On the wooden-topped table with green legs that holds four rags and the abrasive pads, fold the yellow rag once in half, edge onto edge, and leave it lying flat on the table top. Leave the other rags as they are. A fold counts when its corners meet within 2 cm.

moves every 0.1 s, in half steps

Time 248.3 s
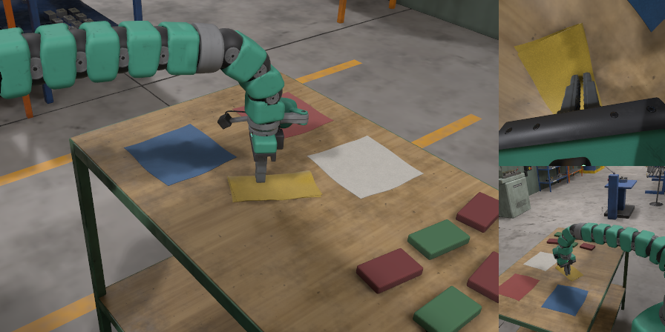C534 R516691521500600500492500600007e463604499

R499436504
R497414508500500500540
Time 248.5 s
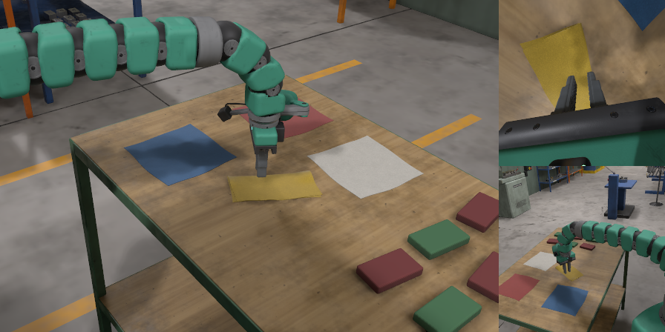C534 R516685522500600500492500600035e462601499

R494400518500500500540
R492398527499500502540
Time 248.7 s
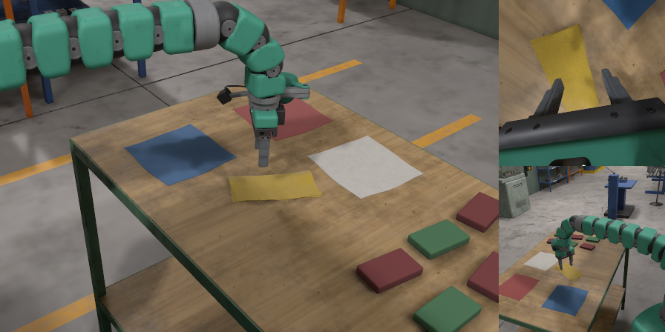C534 R515674523501600500492500600074e461594500

R492408532499500502536
R491424531e496460525
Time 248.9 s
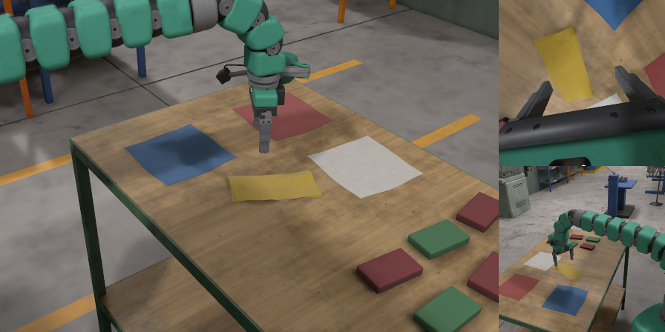C534 R515664527501600500492500600110e460588502

R494456518e499474517
hold
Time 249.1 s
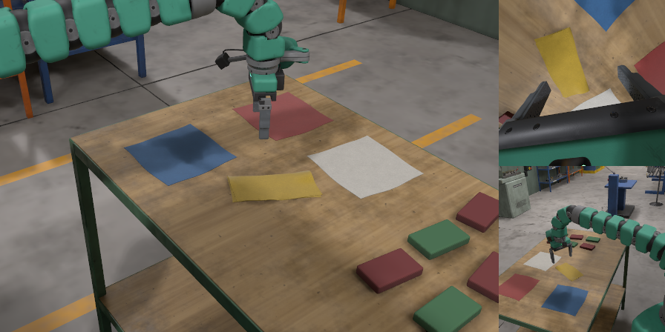C534 R514659529501600500492500600110e459585504

hold
hold
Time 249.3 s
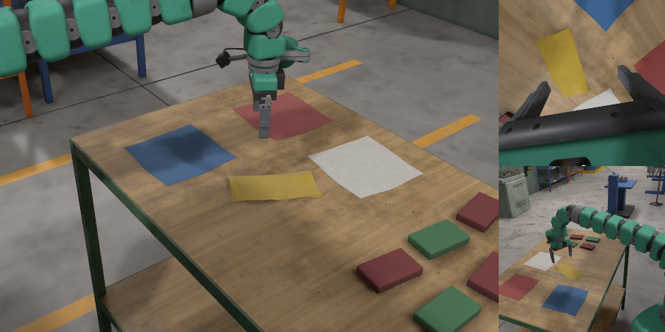C534 R514659529500600500492500600110e460585504

hold
hold
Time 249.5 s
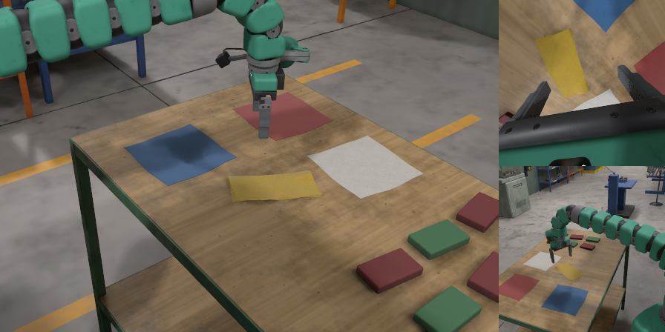C534 R514659529500600500492500600110e460585504

hold
hold
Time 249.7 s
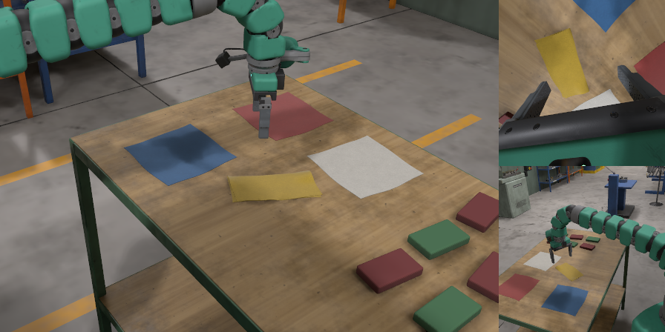C534 R514659529500600500492500600110e460585504

hold
hold
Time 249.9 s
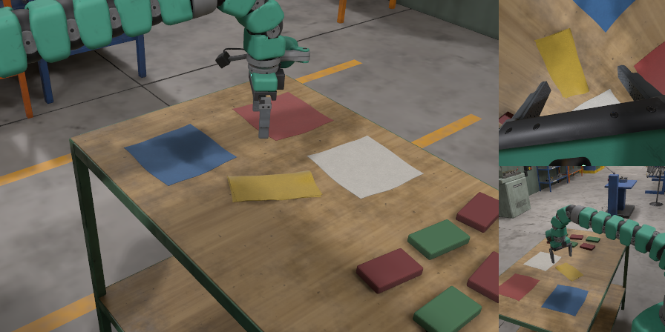C534 R514659529500600500492500600110e460585504

hold
hold
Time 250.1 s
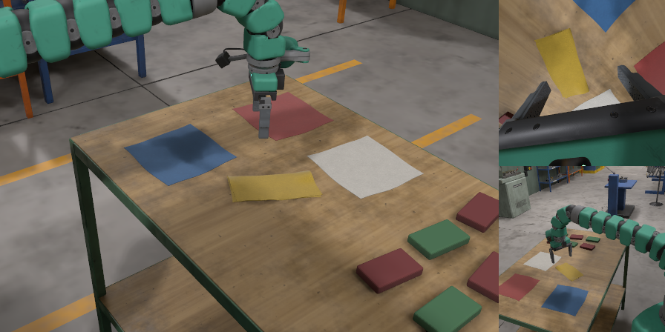C534 R514659529500600500492500600110e460585504

done
